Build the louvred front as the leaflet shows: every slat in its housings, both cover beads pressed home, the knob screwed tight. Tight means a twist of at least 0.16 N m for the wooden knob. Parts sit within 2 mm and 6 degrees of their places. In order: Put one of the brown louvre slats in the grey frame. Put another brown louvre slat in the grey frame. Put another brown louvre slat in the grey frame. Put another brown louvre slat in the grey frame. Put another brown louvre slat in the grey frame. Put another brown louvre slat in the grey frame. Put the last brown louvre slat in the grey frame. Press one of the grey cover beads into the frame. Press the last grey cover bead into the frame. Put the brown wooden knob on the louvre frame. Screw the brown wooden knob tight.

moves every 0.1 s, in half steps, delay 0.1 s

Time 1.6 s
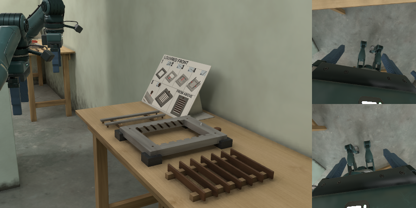C517 R410572465500600500522500402110e414551398 L411561547500600500523500403110e361540591

hold
R500496500 L500496500
R500484500e500484500 L500484500e500484500
R500470500e500468500 L500470500e500468500
R500456500e500456500 L500456500e500456500
R500448500e500454502 L500448500e500454496
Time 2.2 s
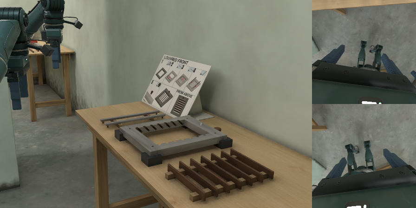C517 R411568465500600500522500402110e414548398 L411558547500600500523500403110e361537590

R500448500e500454504 L500448500e500454496
R500456500e500458502 L500454500e500458498
R500460500e500458500 L500460500e500460500
R500460500e500458500 L500460500e500460500
R500460500e500460500 L500462500e500460502
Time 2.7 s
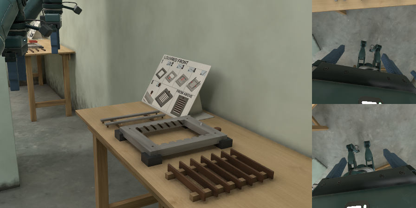C517 R411555465500600500522500403110e414536398 L411544547500600500523500403110e361525590

R500460500e500460500 L500460500e500460502
R500460500e500458500 L500460500e500460500
R500460500e500458500 L500460500e500458500
R500464500e500462498 L500466500e500460502
R500476500e502468496 L500476500e499468506
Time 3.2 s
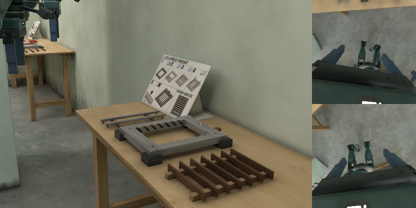C517 R411544465500600500522500402110e414525398 L411533547500600500523500403110e361514590

R500490500 L500490500
hold
hold
hold
hold
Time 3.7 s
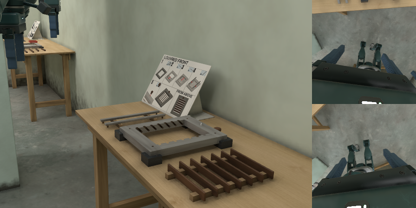C517 R411542465500600500522500402110e414521398 L411531547500600500523500403110e361510591

B501500500
B506500503
B516499507
B527498513
B538498517
B547498521
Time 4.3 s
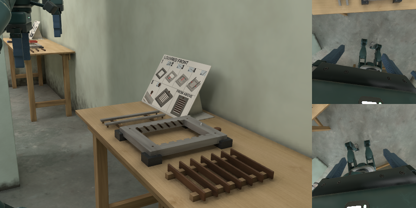C517 R416542467500600500524500403110e422521401 L415531550500600500525500403110e364510592

B554497525
B560497528
B565497530
B568497530
B570497531
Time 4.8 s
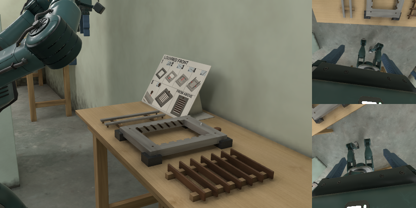C517 R446542481500600500533500406110e457521416 L437531564500600500533500406110e382510601

B568497531
B565497531
B562497529
B556498525
B548498522
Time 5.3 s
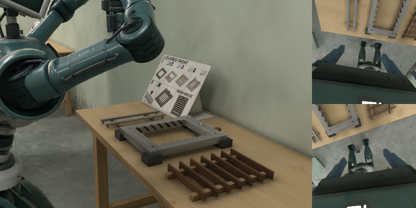C517 R479542503500600500543500410110e498521439 L462531583500600500544500410110e403510614

B539498518
B529498514
B519499509
B509499504
hold
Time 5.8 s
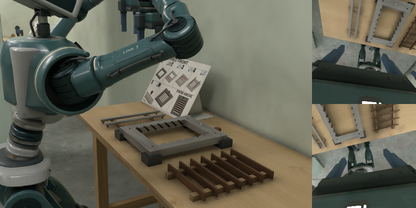C517 R497542516499600500549500413110e519521453 L474531595500600500549500413110e413510623

hold
hold
hold
hold
hold
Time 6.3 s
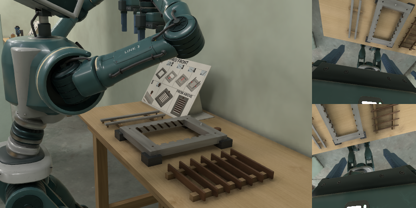C517 R497542516500600500549500413110e519521453 L474531595500600500549500413110e413510623

R505506491500504500492
R514514482500510500483e496500469
R524524471500520500500e488496446
R531530459500526500488e482494431
R536536452500530500500e477498423
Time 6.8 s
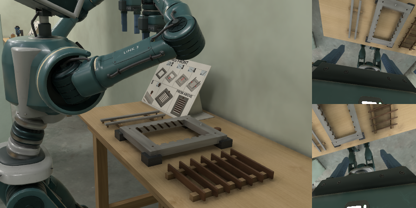C517 R500545513500600500542500409093e518521447 L474531595500600500549500413110e413510623

R537540446500532500492e479510425
R537544446500534500500e486528432
R536548450500536500491e489534442
R533548456500536500500
R531546459500534500491
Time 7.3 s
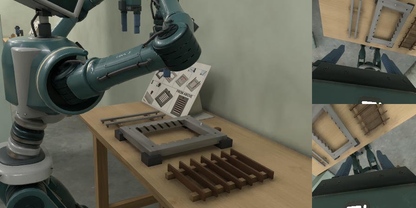C517 R509556499499600500513500401068e514526429 L474531595500600500549500413110e413510623

R529544463500534500500
R529548463500534500492
R528548465498534500500
R526550467498536500491
R524548471500536498500
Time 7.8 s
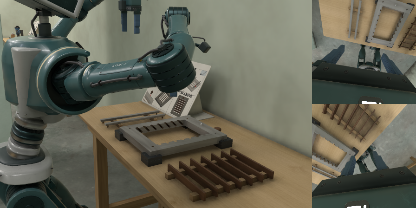C517 R517568489499600500482500402052e510535418 L474531595500600500549500413110e413510623

R521548472500534498492
R519548474500534500500
R517550476500534500493
R515550478500534500500
R512548481500534500500
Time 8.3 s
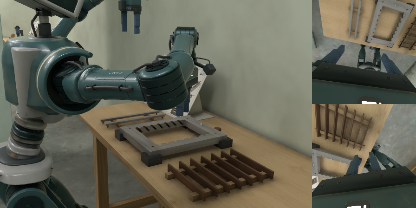C517 R522580483500600500454500411031e506542410 L474531595500600500549500413110e413510623

R510550481500536500500
R510552485500534500500
R509552489500534500500
R507552491500534500500
R505548495500532500500
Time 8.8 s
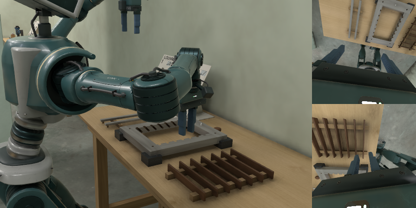C517 R525595478499600500426500432028e503547406 L474531595500600500549500413110e413510623

R502544498500528500500
R502532500500522498500
R500522498500514498500
hold
R500504500500502500500
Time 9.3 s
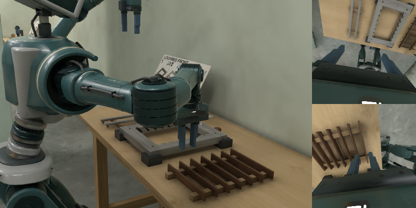C517 R526605477500600500413500451028e502549405 L474531595500600500549500413110e413510623

hold
hold
R500510500
R498522500e500498502
R498538502e502496502
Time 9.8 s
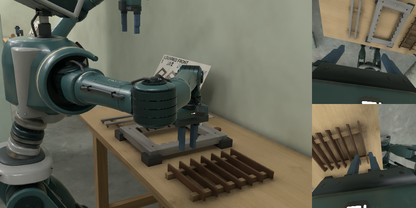C517 R526606477500600500413500452028e503550405 L474531595500600500549500413110e413510623

R500550504e505502505
R500564502
R498572500
R496570502
R498562504
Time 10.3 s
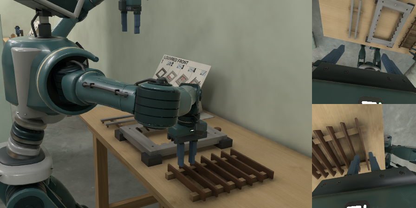C517 R526621477500600500413500452028e504551407 L474531595500600500549500413110e413510623

R498546502
R500530500
R500514500
R500506500
hold
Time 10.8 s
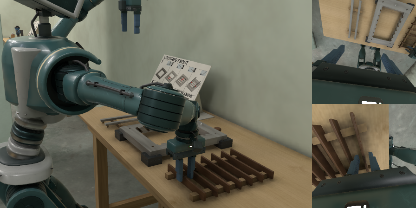C517 R525631478500600500413500451028e506553409 L474531595500600500549500413110e413510623

hold
R500498500500500500472
hold
hold
hold
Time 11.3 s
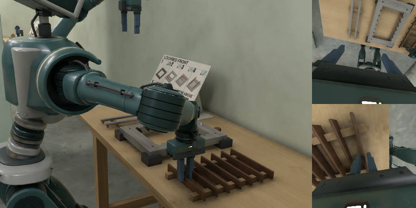C517 R525631478500600500413500451014e506553409 L474531595500600500549500413110e413510623

hold
hold
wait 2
R500492500
R500484500
R500474500
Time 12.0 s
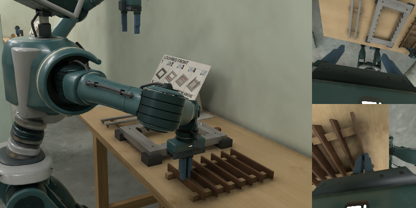C517 R525630478500600500413500451006e506553409 L474531595500600500549500413110e413510623

R500468500
R502464502
R499464506
R492456517
R484446532
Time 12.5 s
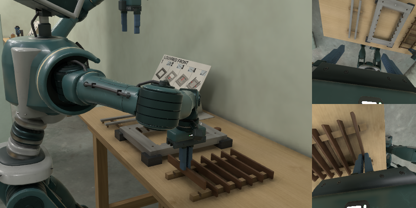C517 R525622479500600500413500452006e505552408 L474531595500600500549500413110e413510623

R476444551
R468450569500500500500e540470551
R462464578503500494500
R462474582507500489500
R464480584512500481500
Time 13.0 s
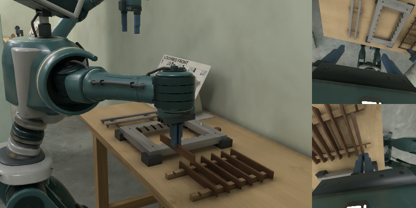C517 R519610493502600501413502452006e513546418 L474531595500600500549500413110e414510623

R466484585513500477500
R464488584515500476500
R462492584517500474500
R460494584517500472500e528482602
R460496584518500470500
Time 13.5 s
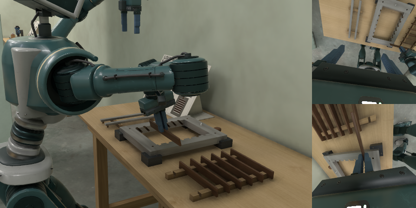C517 R508606517525596514416528454006e522542438 L474531595500600500549500413110e414510623

R460500584518500470500
R460502582518500470500
R459504578518500470500
R453506573517500472500
R450510565513498477500
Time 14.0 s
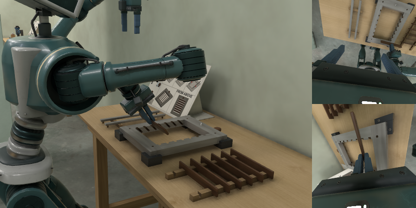C517 R497606539550582528428557460006e525541472 L474531595500600500549500413110e413510623

R453514555510498483500e463514608
R461514538507500489500
R473512523
R487508509500500498500
R496502502
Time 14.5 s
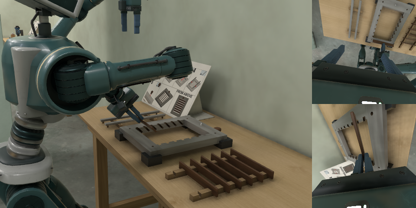C517 R487610550559574533435567464006e518545496 L474531595500600500549500413110e413510623

hold
hold
R502508500
R506516503
R506526503
R508534503
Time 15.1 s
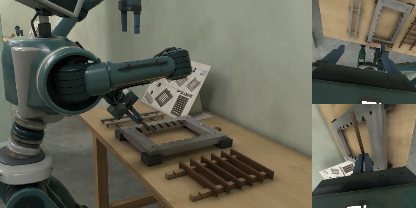C517 R487611550559574533436568464006e517546497 L474531595500600500549500413110e413510623

R507540505
R509536507
R509528507
R507520505
R504510502
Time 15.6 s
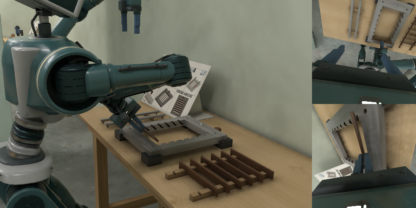C517 R490620551559574533436568464006e518551498 L474531595500600500549500413110e413510623

hold
hold
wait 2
R502502500502500500500
R502506500
R504508500
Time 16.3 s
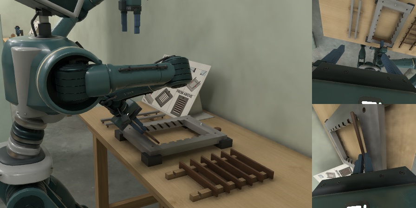C517 R490621552559574533436568464006e518552497 L474531595500600500549500413110e413510623

R504508502
R504506502
R504506502
R506506503
R506506501500500502500
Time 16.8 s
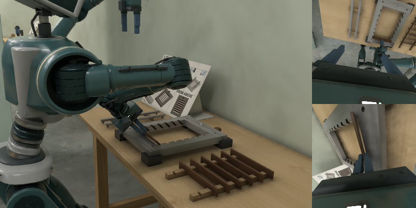C517 R491623552559573534436568464006e518553497 L474531595500600500549500413110e413510623

R504504500
R504504500
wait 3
R500502500
hold
hold
R500502500500500500514
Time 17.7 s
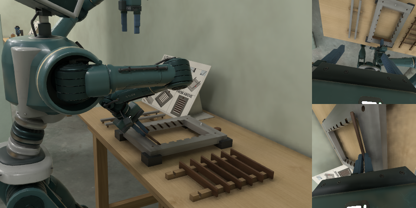C517 R492624552558574534435567464006e518553497 L474531595500600500549500413110e413510623

R500502500500500500505
hold
hold
R498504500
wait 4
R494498497
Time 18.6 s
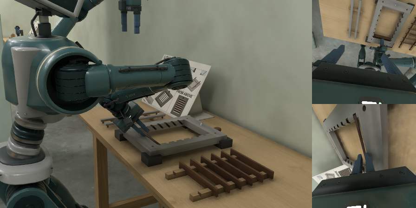C517 R492624553559573534436568464010e518553497 L474531595500600500549500413110e413510623

R489492495
R485484492
R483476492
R491474491500500502500
R503474488498500504503
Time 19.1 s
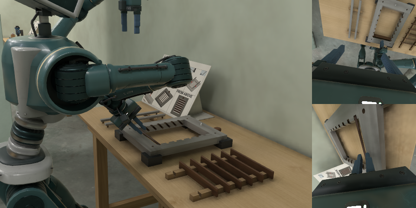C517 R489620551558574534435567464011e518552497 L474531595500600500549500413110e413510623

R521470474495500509500
R535468456490500517500
R543472441487500525500
R548476431485500526505
R549482427485500528500
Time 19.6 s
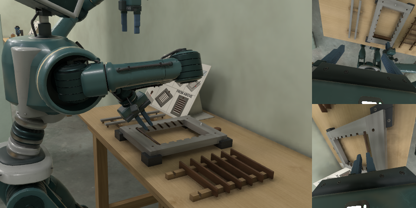C517 R496613542549582529428557460014e524545481 L474531595500600500549500413110e413510623

R547486425483500528503
R547490425483500528500e495484375
R549492425485500528503e483490385
R549496423485500528500
R550500421485500528500
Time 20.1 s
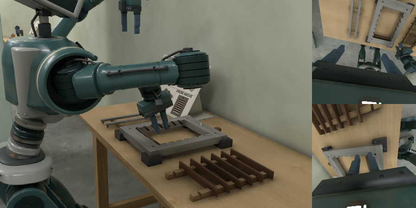C517 R508610523526595516417530454025e524540447 L474531595500600500549500413110e413510623

R551504424485500526500
R551506426485500522503
R549510427488500519500
R549514427490500515500
R551522430493500509500e475512453
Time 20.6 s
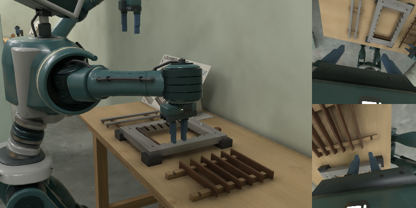C517 R522611501502600503413504452028e517544426 L474531595500600500549500413110e413510623

R552530432e475510459
R546544439
R538556448
R526566465
R515570480
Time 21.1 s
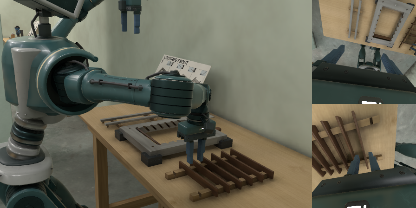C517 R534622485499600501413500451028e511548415 L474531595500600500549500413110e413511623

R505556493
R502536498
R500518500
hold
R500500500
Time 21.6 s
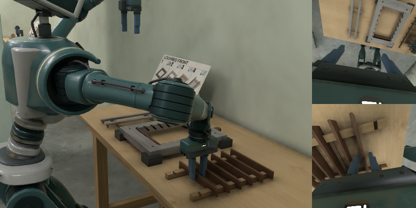C517 R535633483500600501413500451028e512552416 L474531595500600500549500413110e413511623

hold
R500500500500500500492
R502500500
R502500502500500500473
R502498502
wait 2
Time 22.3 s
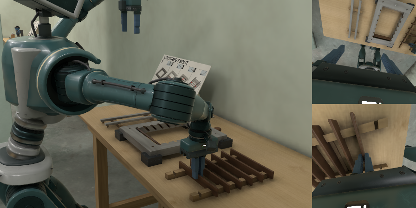C517 R536633483500600501413500451007e512552416 L474531595500600500549500413110e413511623

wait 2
R500494500
R502484498
R502472498
R500466500
R498466502
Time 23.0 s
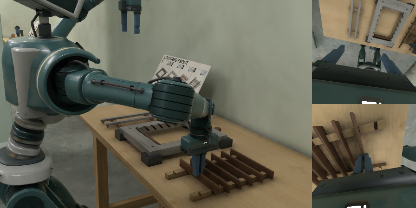C517 R536629483500600501413500451006e511551415 L474531595500600500549500413110e413511623

R495466509
R487458525
R477450542e515476524
R464452562
R457460575500500498500
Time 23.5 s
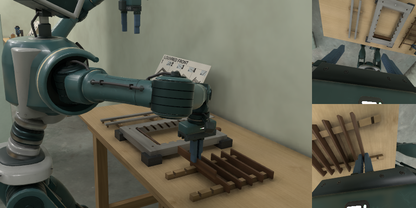C517 R533619488500600501413500452006e512548417 L474531595500600500549500413110e414510623

R452468581505500493500
R452476579507500489500
R452482583510500483500
R453488587513500479500e526478572
R455494589515498476500
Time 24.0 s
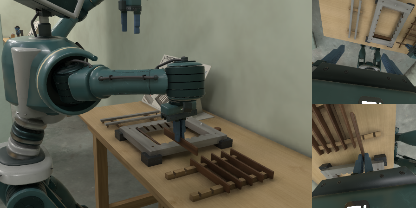C517 R522611506506600504413507452006e520543432 L474531595500600500549500413110e413510623

R455498587517498472500
R455502587518500470500
R458504584518500470500
R460506578518500470500
R461510572518500468500
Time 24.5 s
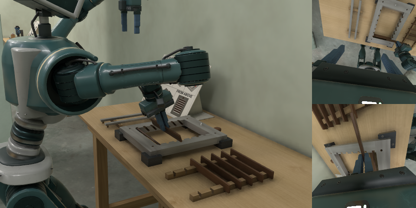C517 R510610532533592519419538455006e525540457 L474531595500600500549500413110e414510623

R463516570520500468500
R464522568520500470500e483522613
R468530563517500474500
R473536555513500479500
R484538536505500489500
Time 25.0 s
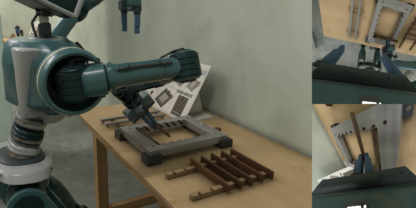C517 R500615550556576533434565463006e522546486 L474531595500600500549500413110e413510623

R496530520
R501518506
hold
hold
hold
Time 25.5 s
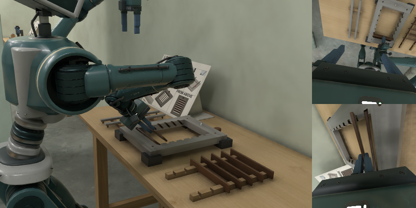C517 R498622555560572535437569465006e519552494 L474531595500600500549500413110e413510623

R502504502502500498500
R504508502
R504510502
R504510502
R504510502
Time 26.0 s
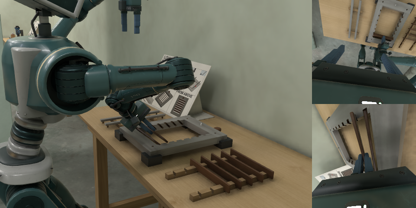C517 R499623556561571535438570466006e519553494 L474531595500600500549500413110e413510623

R506508503
R506508503
R507510505
R509512505
R509512505
